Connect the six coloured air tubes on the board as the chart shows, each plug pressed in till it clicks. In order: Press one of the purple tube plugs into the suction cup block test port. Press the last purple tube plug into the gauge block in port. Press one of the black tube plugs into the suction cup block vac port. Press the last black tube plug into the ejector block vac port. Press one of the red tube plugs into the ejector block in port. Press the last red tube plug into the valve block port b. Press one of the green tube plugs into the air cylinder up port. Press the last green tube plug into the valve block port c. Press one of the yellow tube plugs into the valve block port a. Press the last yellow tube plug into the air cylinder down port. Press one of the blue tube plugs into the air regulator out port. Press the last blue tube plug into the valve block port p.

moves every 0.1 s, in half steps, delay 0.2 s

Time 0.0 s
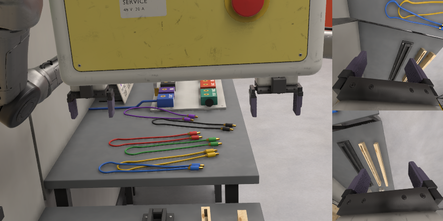C521 R563607508500600500600500495094e623555452 L444613539500600500600500495094e418570462

hold
L501500497
L504502491500504500500
L512506480501512497500e499514482
L519510464502520495500e499524469
L524514448502528492500e497532454
L526512436502534492500e495536441
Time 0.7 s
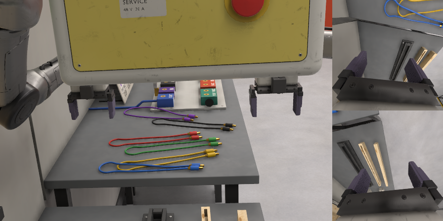C521 R563607508500600500600500495094e623555452 L445613536501600500599499489094e417573458

L529510423505540493500e496540429
L530506413507542492500e494542419
L527502403509544491500e494540410
L522494399509546491500e493536404
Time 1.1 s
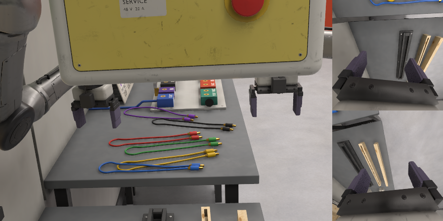C521 R563606508500600500600500495094e623555452 L451616522507600503593494464094e416581444

L518486395510546493500e494530401
L515480394511546492500e493524399
L510474397512542493500e493518399
L505470404511538496500e495510407
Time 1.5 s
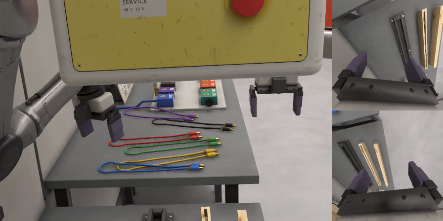C521 R563607508500600500600500495094e623555452 L455614504514599506579493439094e415586429

L502468412511534499500e494504414
L500470425511530499500e496500425
L498474437509524500500e496500438
L499480453506518499500e497498454
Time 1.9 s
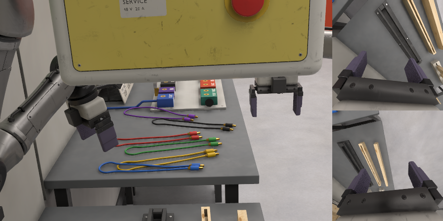C521 R563606508500600500600500495094e623555452 L456607481519598510557498418094e413588405

L500486470503512501500e498498471
L500492487e500498487
L500498496500502500500e500500496
hold
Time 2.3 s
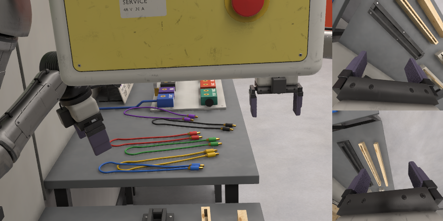C521 R563607508500600500600500495094e623555452 L456604473521597512547501412094e413588399

hold
hold
R501502497
R499508485493498499500
R498520462479494500500e501494506
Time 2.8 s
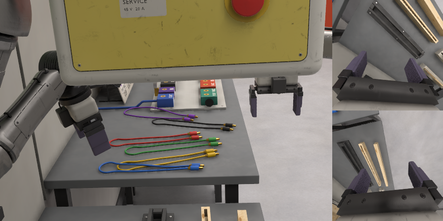C521 R563607508500600500600500495094e623555452 L456603472521597512546501411094e413588398

R497532440465488499500e502486512
R504538416453486498500e505480513
R510538397443486499500e505480513
R520534387437488498500e506478515
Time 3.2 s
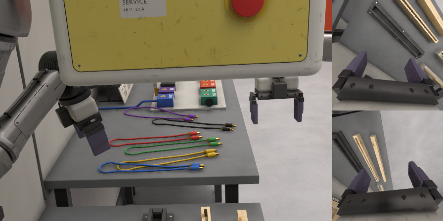C521 R563610501501599487600499499094e623554453 L456603472521597512546501411094e413588398

R529524386434492495500e506476515
R536510391434496495500e508474514
R536500403439500497500e507478512
R534492420446502497500e507482508
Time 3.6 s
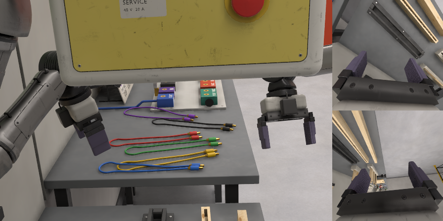C521 R567618476506582443600499509094e625549456 L456603472521597512546501411094e413588398

R527490442458502498500e504486507
R519492464471502497500e503488505
R509496484e502494504
hold
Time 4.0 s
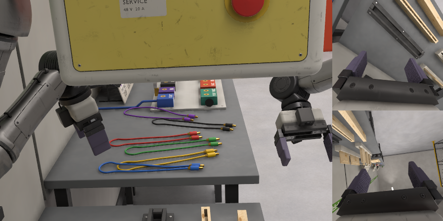C521 R573617462506559420600500508094e626546457 L456603472521597512546501411094e413588398

hold
R500500500
hold
B501500501
B505500504
B510500508
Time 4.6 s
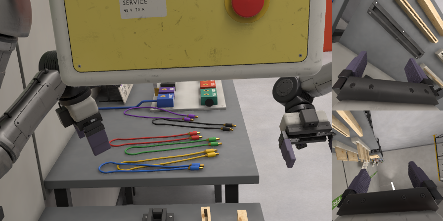C521 R574616460506555417600500508094e626545458 L456603472521597512546501411094e413588399

R499498503500502500500 B516500512
B522499517
B528499521
B534499525
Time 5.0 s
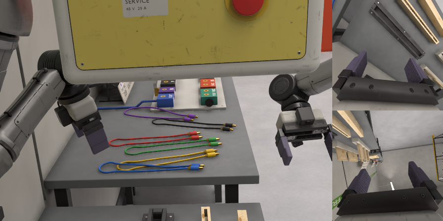C521 R573616464508555417600500509094e625545464 L455603475521597513548501412094e413588400

B539498529
B544496533
R503500501 B549495536
B554494539
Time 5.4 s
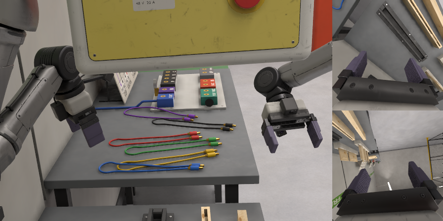C521 R568616485514555417599500517094e619545492 L449603486520597514555501416094e414588409

B558492542
B562489545
B565486548
B567483549
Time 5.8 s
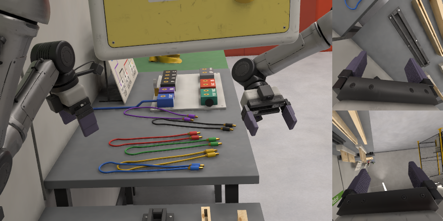C521 R560616514523555420596500528094e610545529 L442603501518597516564501423094e416588422

B570480551
B570477552
B571474554
B571471554
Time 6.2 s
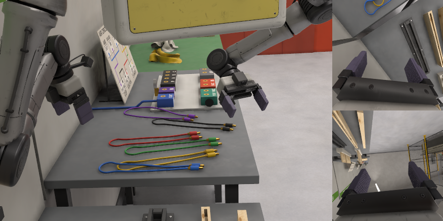C521 R552616545533555423592500540094e601545561 L436603518516597519573501432094e420588434

B571468554
B570465554
B567463553
B564461553
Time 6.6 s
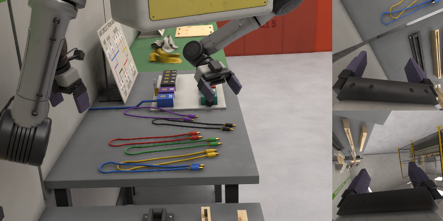C521 R540616582545555429584500554094e586545605 L430603537513597521583501444094e427588452

B561460552
B558459551
B553459548
B548459546
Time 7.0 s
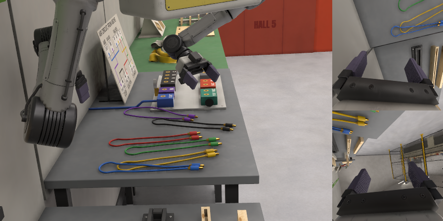C521 R528616617555555437575500566094e570545646 L426603555509597522590501457094e436588470

B544460543
B541462541
B536465537
B530467534
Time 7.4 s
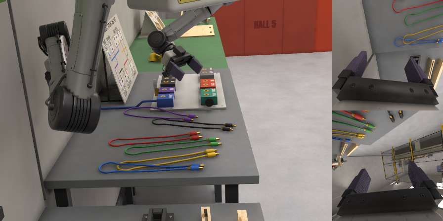C521 R515616647564555446565500576094e551545686 L424603571506597524596501471094e447588490

B526470531
B522474527
B519477523
B515481518
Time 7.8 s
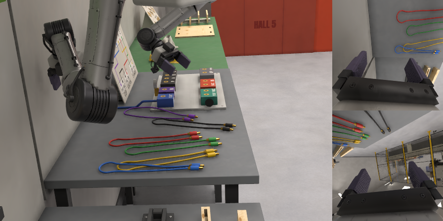C521 R508616663568555451558500582094e542545702 L424603580504597524598501480094e453588499

B511485514
B507490510
B504494506
hold
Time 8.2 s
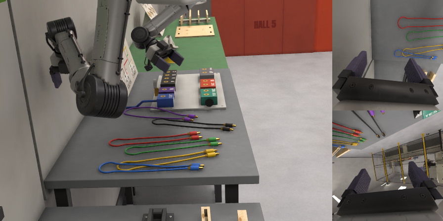C521 R503616673571555455553500585094e535545713 L423603585502597524599501485094e458588506

hold
hold
hold
hold
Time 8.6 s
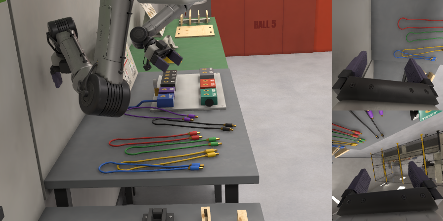C521 R503616674571555456552500585094e534545715 L424603585502597524599501486094e459588507

R502514499500500500460
R502532499500500500460
R504560498500500500460
R505582497500502500500
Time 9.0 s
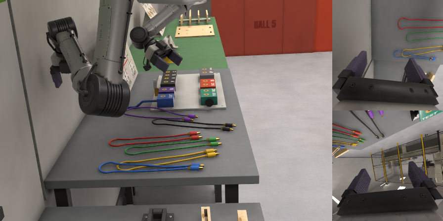C521 R502617674571555456552500585094e534546715 L423603585502597524599501486094e459588507

R508602498
R508610498500502500460
R507608496501500502464
R505596497501500502500e469548451
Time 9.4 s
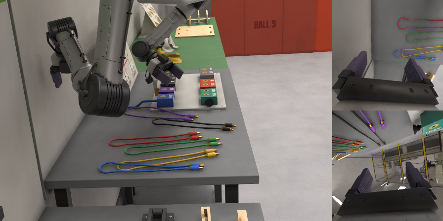C521 R504636674571554455553500585073e529558706 L423603585502597524599501486094e458588507

R504570500
R503546501
R501524502
R500508500
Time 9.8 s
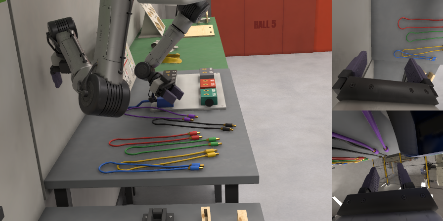C521 R505652673571554455554500584042e525565699 L423603585502597524599501486094e458588507

hold
hold
hold
R512504493500500500482
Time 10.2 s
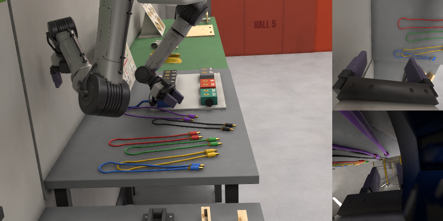C521 R505655673571554455554500584042e524566697 L423603585502597524599501486094e458588507

R525506484500498500500
R544510472500496500500
R551512468501494502500
R545518471501494502500
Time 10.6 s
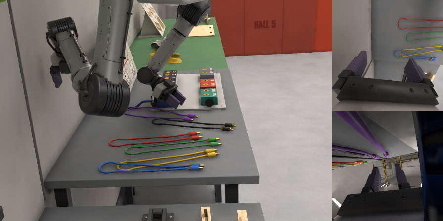C521 R508656671571555456553500585032e526567697 L423603585502597524599501486094e458588507

R536522478501496502500
R518522488
R506518494500498500500
hold
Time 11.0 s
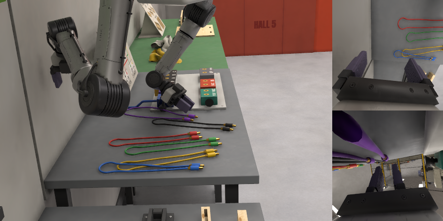C521 R517660666572556459550500587024e531569697 L423603585502597524599501486094e458588507

R498502501
hold
hold
R500502500
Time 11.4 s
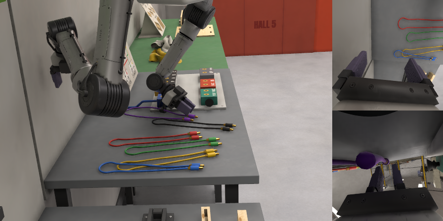C521 R517661666572556459549500587024e531570696 L423603585502597524599501486094e458588507

R500504500
R500508500
R500510500
R499510498
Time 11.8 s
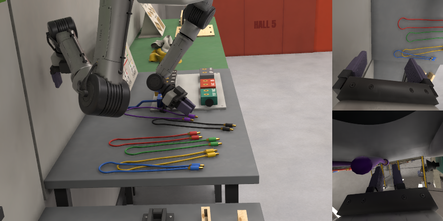C521 R517662666572556459549500587024e531570696 L423603585502597524599501486094e458588507

R499510498
R500510500
R500510500
R501508502
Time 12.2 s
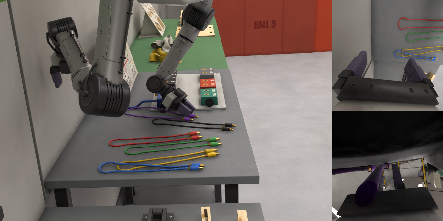C521 R517664665572556459549500587024e530572693 L423603585502597524599501486094e458588507

R500508500e490502494
R500500500
hold
hold
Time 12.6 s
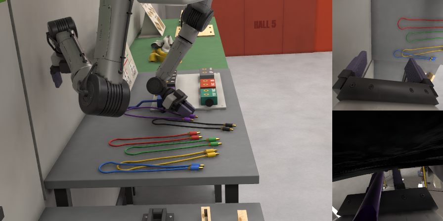C521 R517665666573555459549500587024e529572693 L423603586502597524599501486094e459588507

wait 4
R502498499500500500476
hold
R502500499
hold
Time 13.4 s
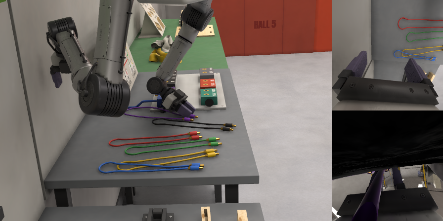C521 R517665665572556459549500587023e529571693 L423603585502597524599501486094e459588507

hold
hold
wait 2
R500488500503500505500
R501470502507500512500
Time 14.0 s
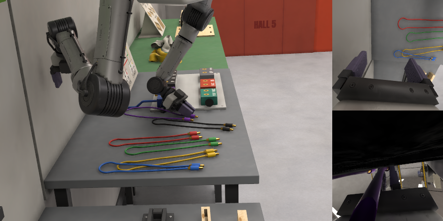C521 R517665665572556459549500587013e529571693 L423603586502597524599501486094e459588507

R502450508511498524500
R502436512515496533500
R503430514519496542500
R504430516519496547500
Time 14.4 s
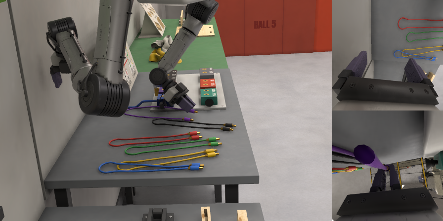C521 R518658666565566464548501588013e534566700 L423603585502597524599501486094e459588507

R509432520521496550500
R512436523522494549500
R517440527522494549500
R520446532521494550500
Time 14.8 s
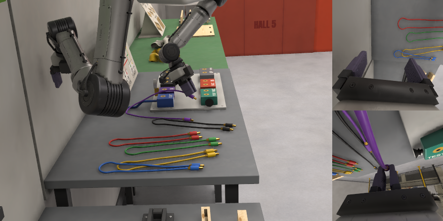C521 R519642671536591480544503590013e556548714 L423603585502597524599501486094e459588507

R525452541521496550500
R530460547522496549500
R535472552523494551500
R536484553523494551500
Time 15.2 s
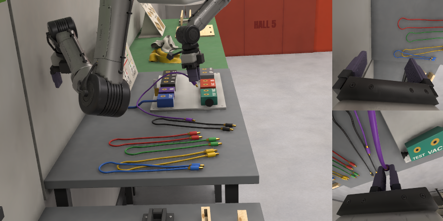C521 R524631679502600495539503592013e577534716 L423603585502597524599501486094e459588507

R535498552521494548500
R533512548520496546500
R527528542519496542500e545500473
R526544536517496536500e535522472
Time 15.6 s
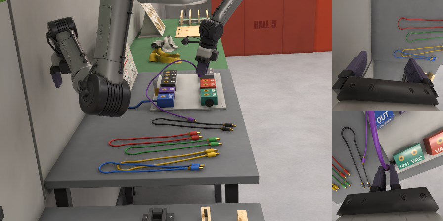C521 R530630688472596509535502594013e590526712 L424603585502597524599501486094e459588507

R522556529513496527500e523540471
R516562521509496520500e512550473
R512556514507498512500
R506540506
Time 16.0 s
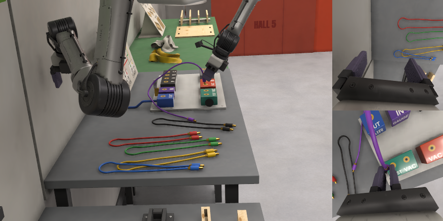C521 R535639695450585517532500595013e597529707 L423603585502597524599501486094e459588507

R502520504
R499508503
hold
R500500500
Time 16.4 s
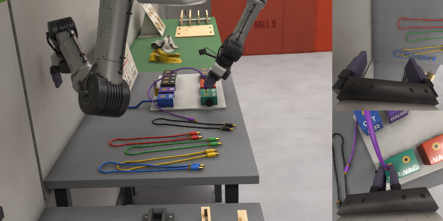C521 R537646696447583518532499595013e598536704 L423603585502597524599501486094e458588507

hold
hold
hold
R501502502499500503500
R502506504501500506500
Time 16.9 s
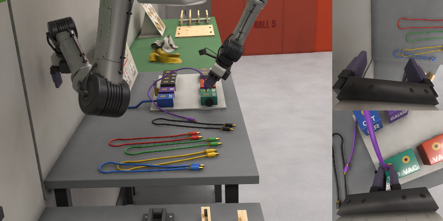C521 R537646696447583518532499595013e598537704 L423603585502597524599501486094e458588507

R502508504501500506500
R501510502503500505500
R499510503503500505500
R501514502
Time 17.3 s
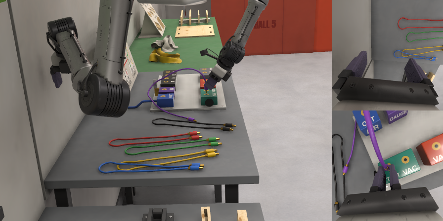C521 R537648697444581519532500595013e598538703 L423603585502597524599501486094e458588507

R501514502
R500512500
hold
hold
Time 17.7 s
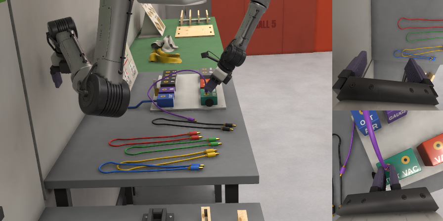C521 R537650697443580520532500595013e598540701 L423603585502597524599501486094e458588507

hold
R501510497499500498500
R503516496498500496500
R503516496497500495500
R503512496496500493500
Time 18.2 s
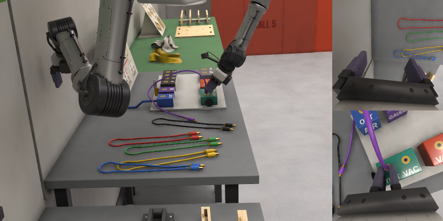C521 R537651697443580520532499595013e598541701 L423603586502597524599501486094e458588507

R503512496494500489500
R501512497496500489500
R504514495500500500500
R506516494503500510500
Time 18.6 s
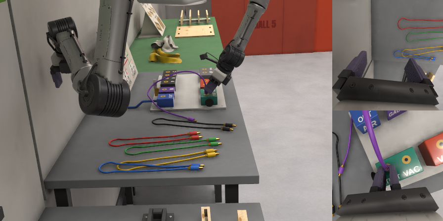C521 R537652697446582518532500595013e597541701 L423603586502597524599501486094e459588507

hold
R504514495498500496500
hold
hold
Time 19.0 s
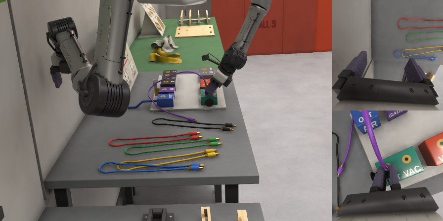C521 R537653697443580520532500595013e598543700 L423603586502597524599501486094e459588507

hold
R501504497499500498500
R500500500500500500511
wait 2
R498500501500500500500
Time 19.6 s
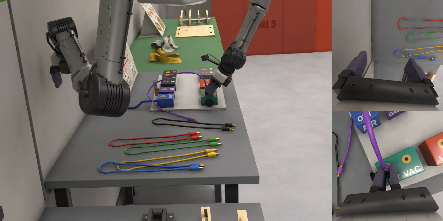C521 R537653697443580519532500595013e598543700 L423603585502597524599501486094e458588507

hold
hold
R502498499
R504494498
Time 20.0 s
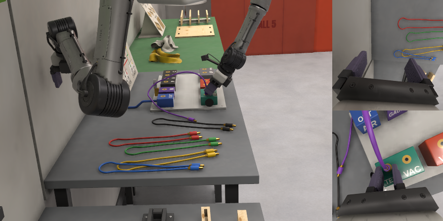C521 R537653697443580519532500595024e598543700 L423603585502597524599501486094e458588507

R506486499
R510470497
R511454496498502496518
R511438494494504489500
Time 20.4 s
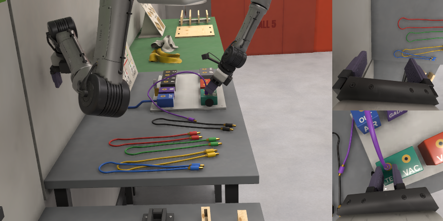C521 R538650697443580520532500595024e599540701 L423603585502597524599501486094e458588507

R506430494489504483500
R499436494484506479500
R493444490482508476500
R488452486481510474500
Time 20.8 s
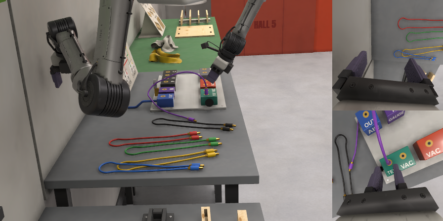C521 R540638696451585517535502594033e600530705 L423603585502597524599501486094e458588507

R484456484479510470500
R481462481477510470500
R472466474476510468500
R463470466474512464500
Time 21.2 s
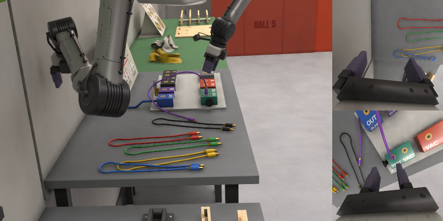C521 R536627693472596505543508590042e598520709 L423603585502597524599501486094e459588507

R451476456471514459500e450538521
R446488454470514457500e429552525
R443500454469514455500e417568520
R445514453469514455500e412574514
